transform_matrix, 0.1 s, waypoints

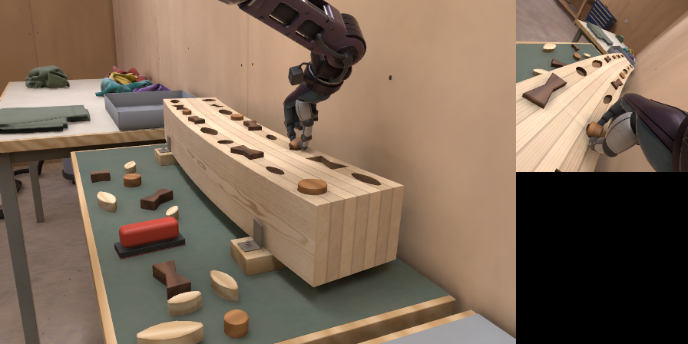R 473 -421 921, 3 -1 -100, 33 94 0, 10, tips 13 23 104, 13 55 105, 5 36 62, -8 34 55, -18 33 50. Base. Camera -178 -921 1126, 70 64 -31, 68 -73 1
matrix: -0.943 0.331 0.033 0.473 0.331 0.944 -0.011 -0.421 -0.035 0.001 -0.999 0.921; gripper: 0.010; thumb: 0.013 0.023 0.104; index: 0.013 0.055 0.105; middle: 0.005 0.036 0.062; ring: -0.008 0.034 0.055; little: -0.018 0.033 0.050
base: 0.000 0.000 0.000

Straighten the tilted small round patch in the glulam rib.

matrix: -0.941 0.337 0.039 0.474 0.337 0.942 -0.011 -0.421 -0.040 0.003 -0.999 0.921; gripper: 0.007; thumb: 0.013 0.024 0.105; index: 0.013 0.050 0.105; little: -0.018 0.032 0.050
